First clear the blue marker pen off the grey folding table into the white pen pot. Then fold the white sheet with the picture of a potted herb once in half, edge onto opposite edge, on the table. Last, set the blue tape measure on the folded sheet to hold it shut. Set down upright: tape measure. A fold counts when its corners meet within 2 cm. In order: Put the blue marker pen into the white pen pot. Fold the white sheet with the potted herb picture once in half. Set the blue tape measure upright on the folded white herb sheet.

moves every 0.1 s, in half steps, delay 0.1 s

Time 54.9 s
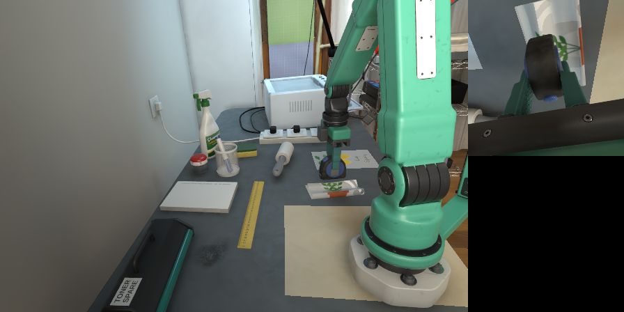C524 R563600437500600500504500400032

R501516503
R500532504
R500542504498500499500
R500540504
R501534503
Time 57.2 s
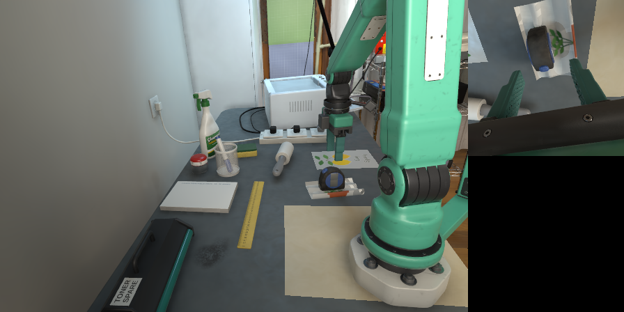C524 R563589435500600500504500400058

R501464487
R501482494
hold
hold
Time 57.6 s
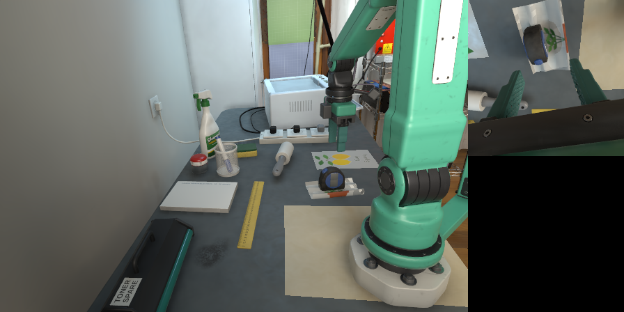C524 R563582433500600500504500400058

hold
hold
hold
hold
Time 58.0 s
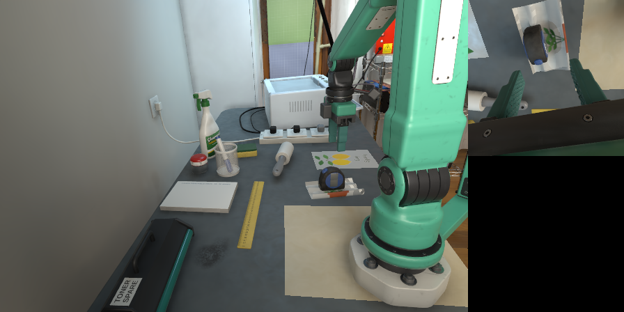C524 R563582433500600500504500400058

hold
hold
hold
hold
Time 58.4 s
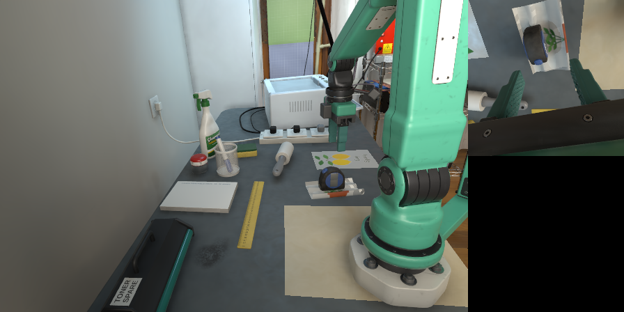C524 R563582433500600500504500400058

done
